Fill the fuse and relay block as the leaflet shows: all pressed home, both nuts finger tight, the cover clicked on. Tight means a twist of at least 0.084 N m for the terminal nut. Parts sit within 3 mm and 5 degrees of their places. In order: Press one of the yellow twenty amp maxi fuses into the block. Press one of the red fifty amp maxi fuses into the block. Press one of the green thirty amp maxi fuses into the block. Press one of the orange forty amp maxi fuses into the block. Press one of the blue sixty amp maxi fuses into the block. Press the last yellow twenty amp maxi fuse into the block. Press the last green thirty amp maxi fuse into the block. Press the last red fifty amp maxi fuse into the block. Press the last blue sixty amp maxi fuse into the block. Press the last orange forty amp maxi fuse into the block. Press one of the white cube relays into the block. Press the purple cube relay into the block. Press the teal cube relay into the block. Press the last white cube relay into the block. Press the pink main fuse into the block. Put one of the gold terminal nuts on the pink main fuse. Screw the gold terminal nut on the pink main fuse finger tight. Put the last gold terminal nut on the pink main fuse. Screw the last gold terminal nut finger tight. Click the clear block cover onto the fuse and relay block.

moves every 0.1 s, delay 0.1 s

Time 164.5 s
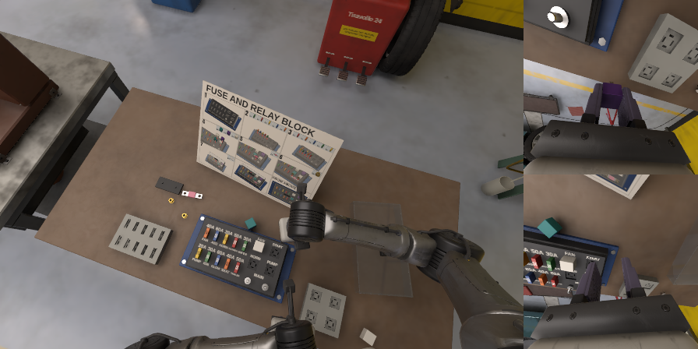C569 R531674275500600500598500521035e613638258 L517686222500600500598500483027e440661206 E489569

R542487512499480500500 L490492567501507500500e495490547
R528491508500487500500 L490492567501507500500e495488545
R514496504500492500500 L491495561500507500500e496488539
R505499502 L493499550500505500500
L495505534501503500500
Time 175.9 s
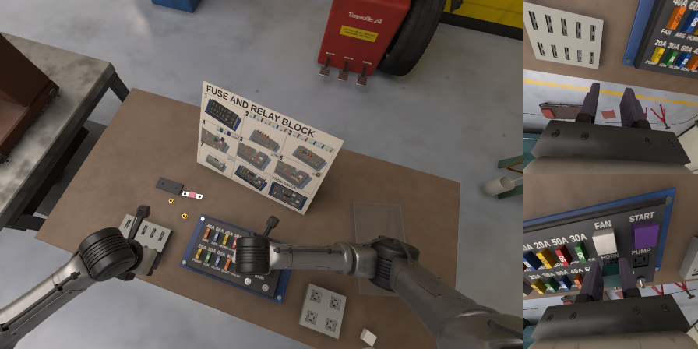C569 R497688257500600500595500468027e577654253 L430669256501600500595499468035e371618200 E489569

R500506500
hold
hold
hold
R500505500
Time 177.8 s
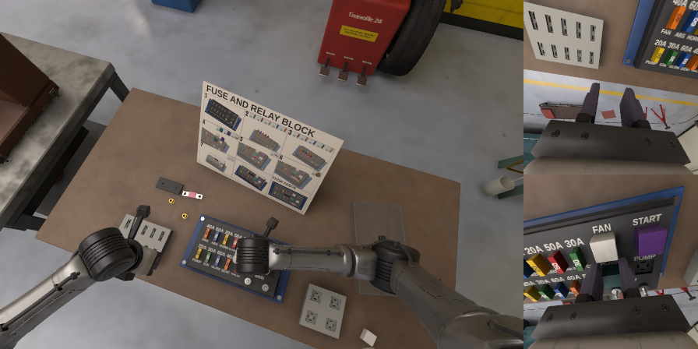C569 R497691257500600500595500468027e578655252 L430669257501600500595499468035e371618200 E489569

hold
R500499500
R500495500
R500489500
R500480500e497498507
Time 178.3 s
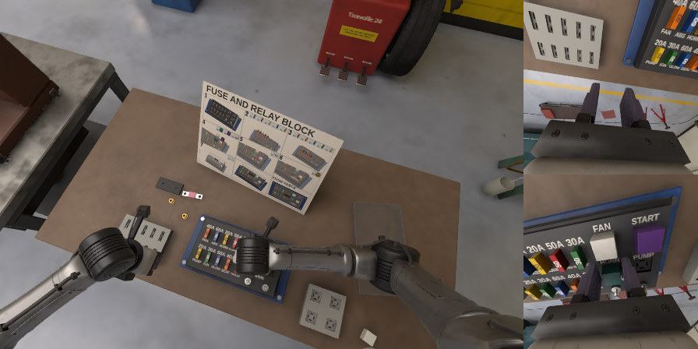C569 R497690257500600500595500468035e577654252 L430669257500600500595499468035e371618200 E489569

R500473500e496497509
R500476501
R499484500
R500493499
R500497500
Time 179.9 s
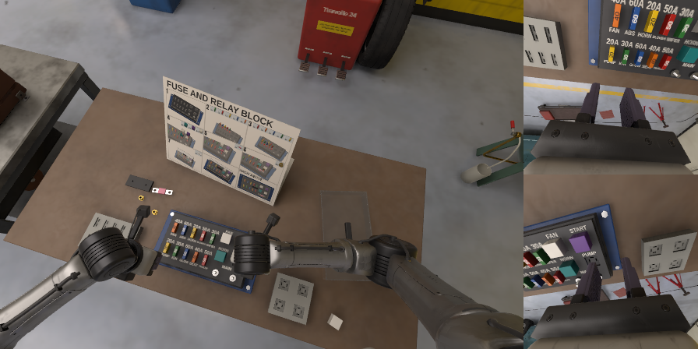C569 R500677258500600500595500467035e579651255 L433667258501600500594499467035e373616202 E489569

B476453485
B481462488
B488473492
B494486496
hold
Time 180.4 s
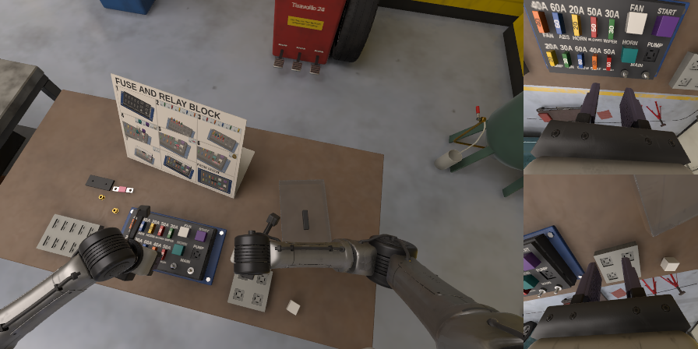C568 R495675264500600500595500468035e573649262 L429665263501600499595499468035e368614208 E489569

hold
hold
hold
hold
hold
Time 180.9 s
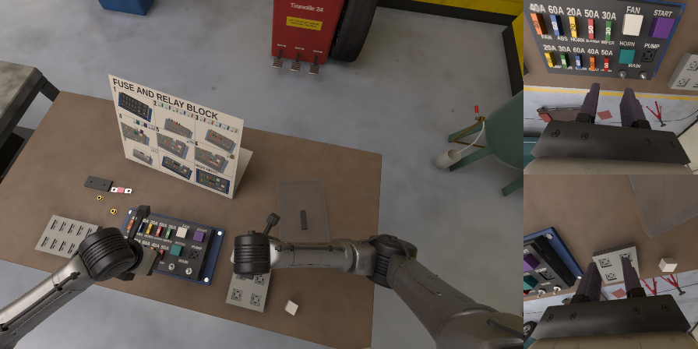C569 R494677259500600500595500468035e573652256 L427667258500600500595499468035e368616202 E489569

hold
hold
R502497498500497500500 L496496500
R504495495500493500504 L488493500
R509498489500486500500 L472495499
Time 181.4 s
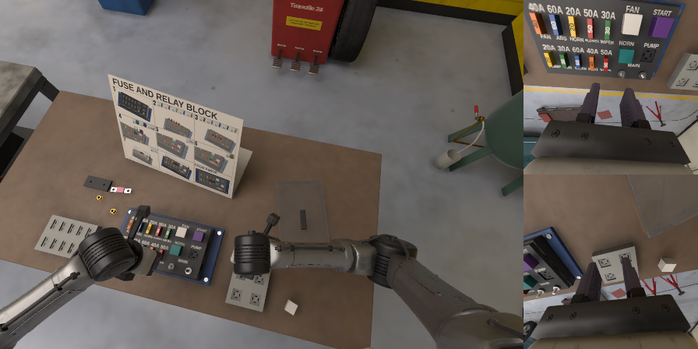C569 R494677258500600500595500470035e573652257 L427667258501600500595499468035e368616202 E489569

R515504482500477500500 L456499499
R521509473500468500500 L444502498
R525511468500461500500 L438502498
R528512466500457500500e525488512 L435502498
R529512466500456500500e523487513 L435502499
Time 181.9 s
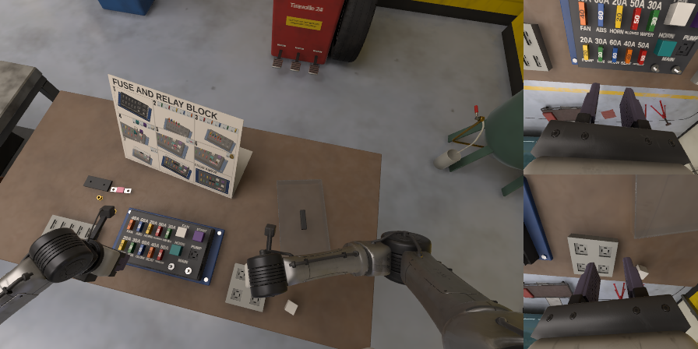C569 R504680246500600501597500523039e585648261 L401666258501600499595499468035e358594191 E489569

R529512466499456499500e519488511 L440502499
R528512466499458499500e515490509 L448501499
R524512472499465500500e511492507 L462500499501500501500
R519512479500473500500e508494505 L477501500
R511513487500483500500 L490501500
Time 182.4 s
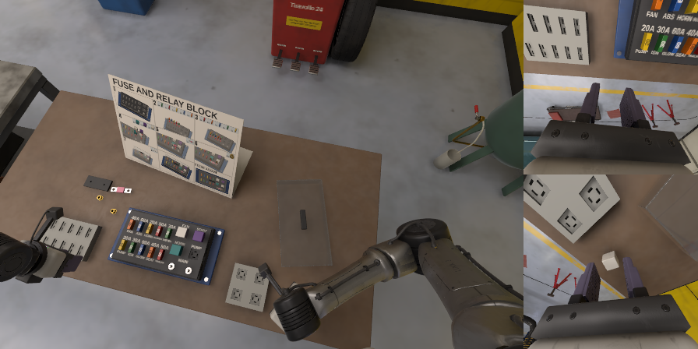C569 R518686230500600500558500581039e592643265 L374667257500600500595500468035e355582187 E489569

R505513494500492500500
R501508498
R500503500 L500500500
hold
hold
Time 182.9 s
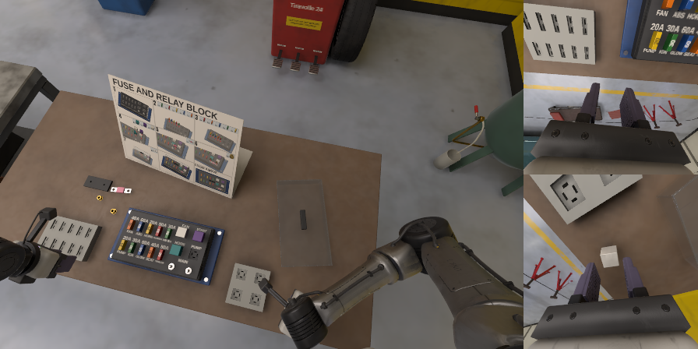C569 R520690227500600500549500587039e593643265 L373667257500600500595500468035e355582187 E489569

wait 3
R500504500
R499510500
R499515499
R499517499499500499500
R500516499
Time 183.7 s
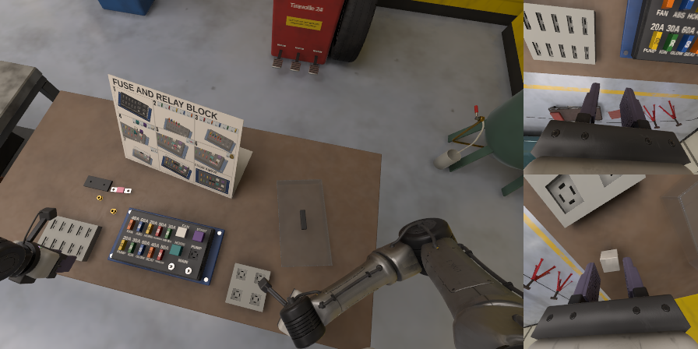C569 R520694227500600500549500587039e593643264 L373667257500600500595500468035e355582187 E489569

R500512500500500500500
R500507500
hold
hold
R500499500500500500461
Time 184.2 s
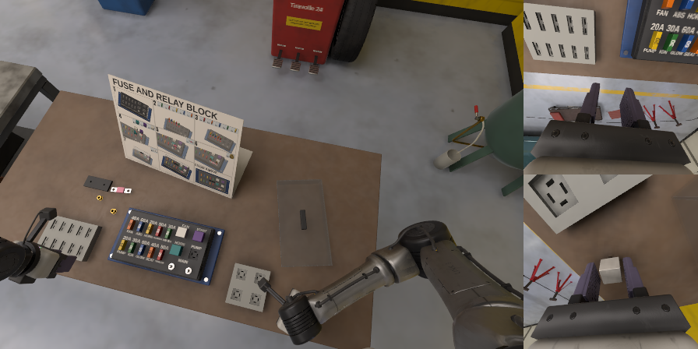C569 R520699227500600500549500587039e592644263 L373667257500600500595500468035e355582187 E489569

hold
hold
hold
hold
hold
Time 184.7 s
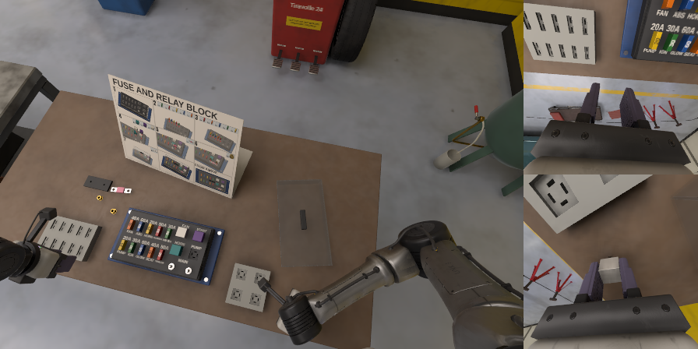C569 R520699227500600500549500587027e592644263 L373667257500600500595500468035e355582187 E489569

hold
hold
R500493500 L501498504500503500500
R500484501 L501498510500507500500
R495472503500499500500e494497510 L502504523500515500500
R488464507500498500500e484498515 L503514536500523500500
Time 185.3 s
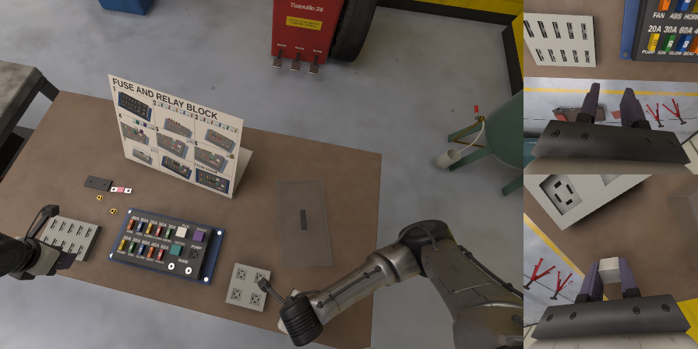C569 R520695227500600500549500587027e593644263 L373667260500600500592500462035e355584188 E489569

R469470516500496500500e468500518 L505522549500531500500
R453482524500494500500e454501519 L505526557500537500496
R441490529500493500500e446499519 L505528562500540501500
R440493531500493500500e446496518 L505529564500541501500
R441495530500494500500e447492515 L506529563500541501506
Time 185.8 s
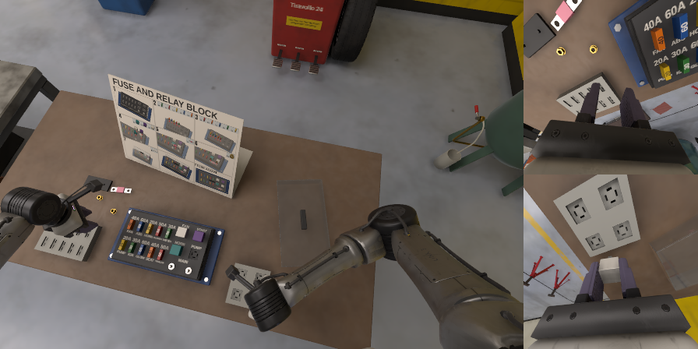C569 R496683239501600500539500592027e569642274 L376680290501600499547499412034e366611213 E489569

R441496529500494500500 L506529561501540501500
R440495529500493501500 L504526553501535501500
R441495530500493501500 L503523543501528501500
R442495530500494501500 L502520526501517501500
R444496528500494501500 L501518512501508501500
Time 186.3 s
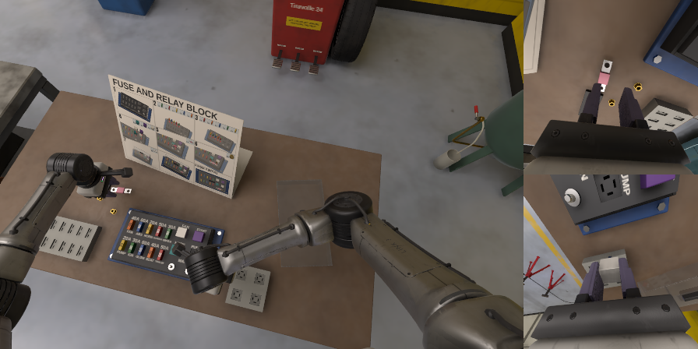C569 R468681253501600499529500596027e548638278 L378692314500600500495500400031e380618235 E489569

R452500522500495501500 L499512502
R464504517501496500500 L499504500500501500500
R480510511 L499500500500500500500
R492512505
R500510501
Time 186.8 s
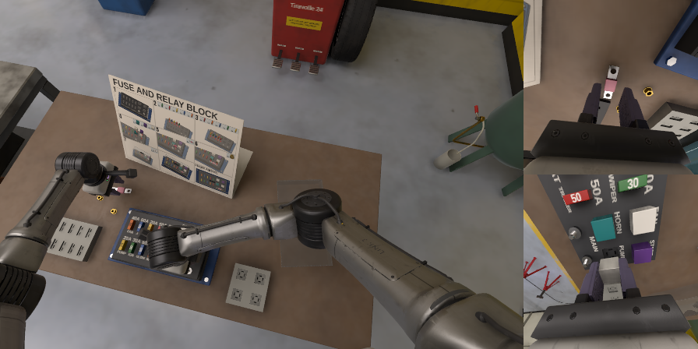C569 R449683262501600500523500597027e529632277 L378696316500600500491500400031e384620240 E489569

hold
hold
hold
hold
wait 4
R499504500500499501500 L500504500
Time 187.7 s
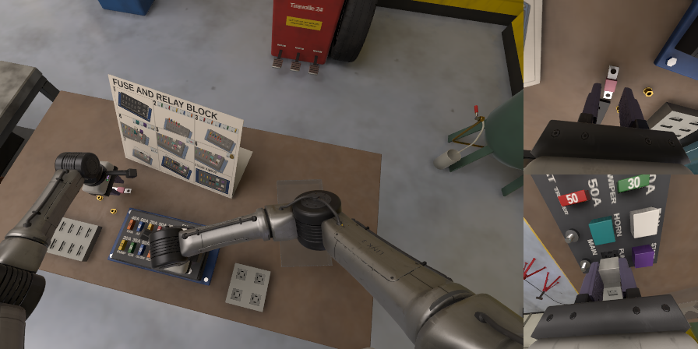C569 R449684262501600500523500597027e529632277 L378696316500600500491500400031e384620240 E489569

R499508500 L500509500
R500511500 L500515500
R500510500 L500517500
R500506500 L500516500
L500512500
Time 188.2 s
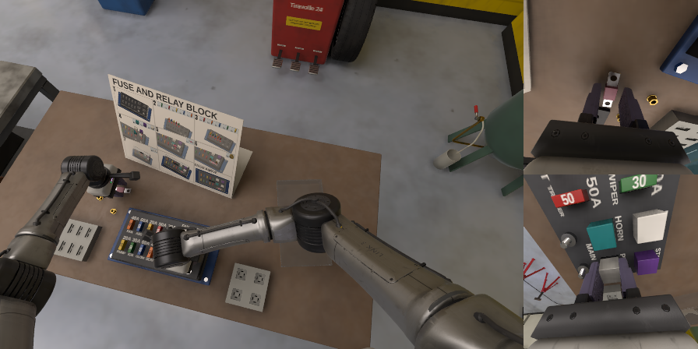C569 R449688262500600500522500598027e529633276 L378703316500600500491500400031e388622242 E489569

L500506500
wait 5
L499499500
hold
hold
hold
R500505500 L499500500500500500469
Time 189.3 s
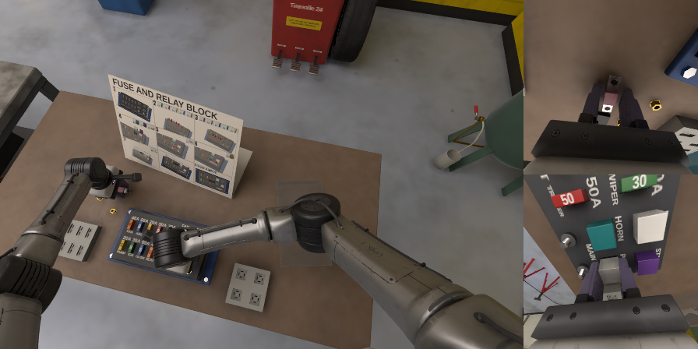C569 R449688262500600500522500598027e529634276 L378705316500600500491500400031e389623243 E489569

R500508500
R500510500
R500511500
R500510500 L500500500
hold
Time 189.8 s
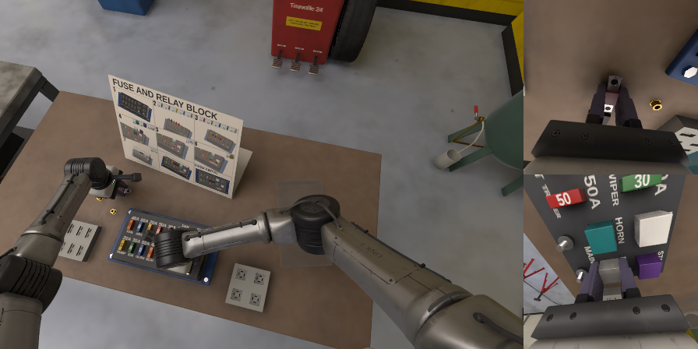C569 R449690262500600500522500598027e529634275 L378705316500600500491500400018e389623243 E489569

hold
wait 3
R500503500 L500496499
R500500500 L500490499
R500499500e500497503 L499482499
Re499497503 L500478500
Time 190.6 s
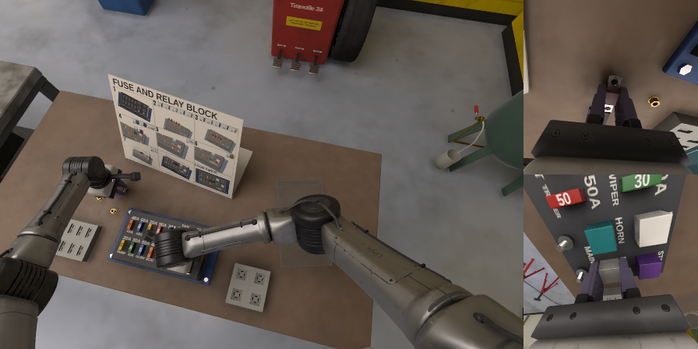C569 R449690262500600500522500598027e529634275 L378701316500600500491500400018e386622241 E489569

L500480501
L500487500
L500493500
hold
hold
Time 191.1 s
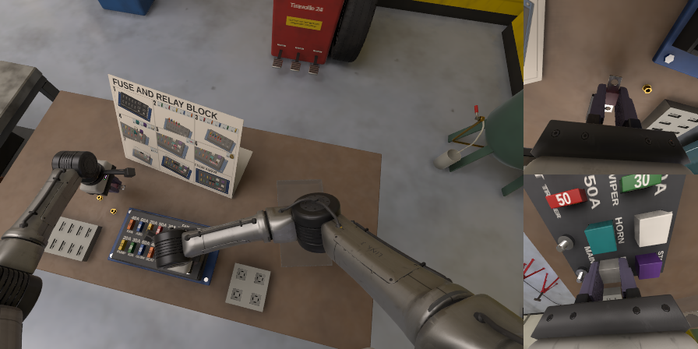C569 R449690262500600500522500598027e529633276 L378694316500600500491500400018e383619239 E489569

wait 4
L500501500
hold
hold
hold
R500499500500500500515
R500499500500500500508
hold
hold
hold
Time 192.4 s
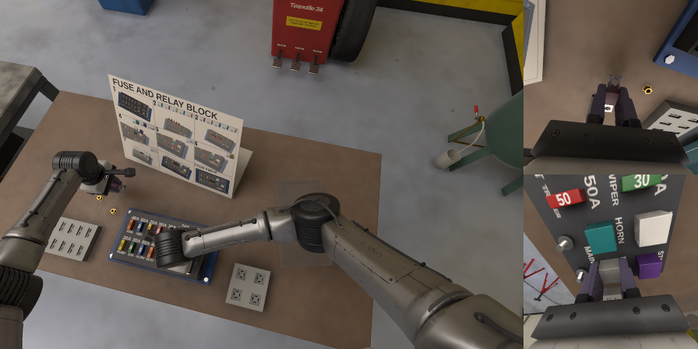C569 R449690262500600500522500598031e529633276 L378695316500600500491500400018e383619239 E489569

hold
R500497500 L501496500
R500490500 L501488500
R506482503 L505480496
R516474508 L513474487500501500500
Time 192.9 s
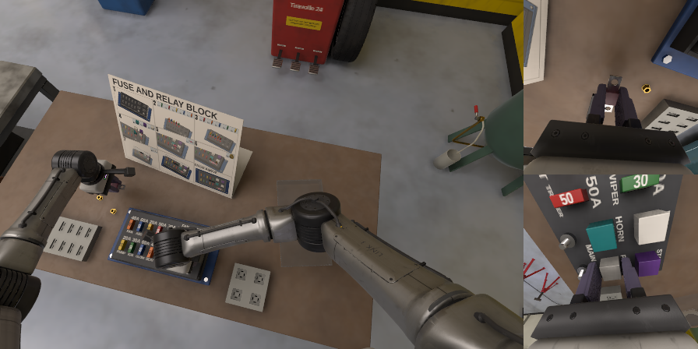C569 R449688262500600500522500598035e529633276 L378693316500600500491500400018e382619239 E489569

R531473515 L526478473500502500500e477491471
R546476520 L539487459499503499500
R555480523 L547495451499503499500
R558481525 L551498449499503499500
R554482524e555486518 L550498449500503499500
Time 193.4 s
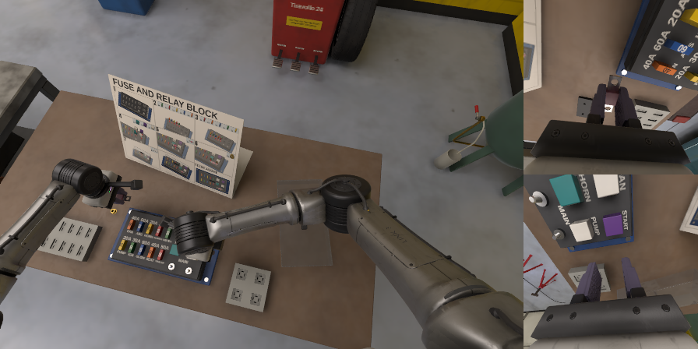C569 R469674271499600500522500598035e553629288 L395683298499600500487500401018e371615221 E489569

R549483522 L549497449500503499500
R539486517 L549497450499503500500
R527491512 L550497449499503500500
R515495507 L549497449499503499500
L548497450499503499500
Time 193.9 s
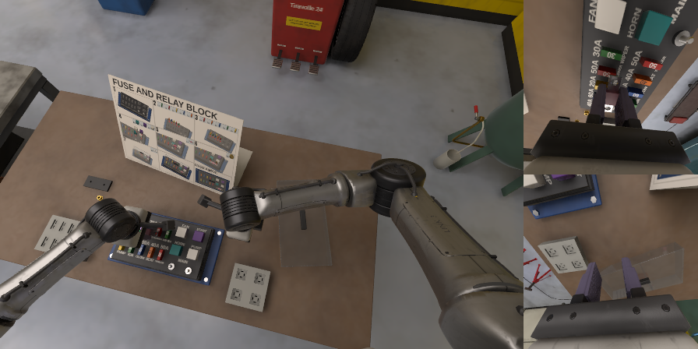C569 R489668280500600500522500598035e570624293 L419682275499600501483500402018e370617212 E489569

L544499455500503500500
L537502463500502500500
L525507475
L513512487499501499500
L504512495
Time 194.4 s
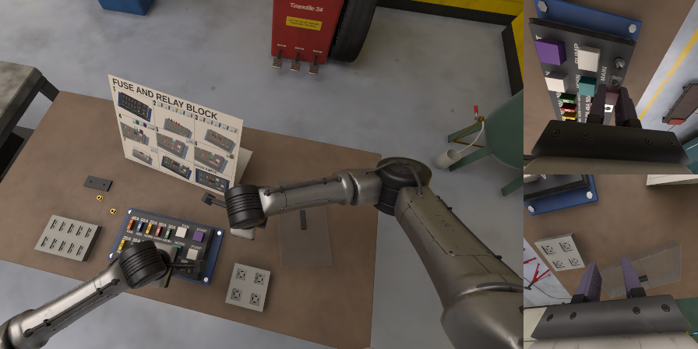C569 R490667281500600500522500598035e571624293 L439683253500600500479500402018e374624206 E489569

hold
hold
hold
hold
L500500500
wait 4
L500503500500500501500
L500507501
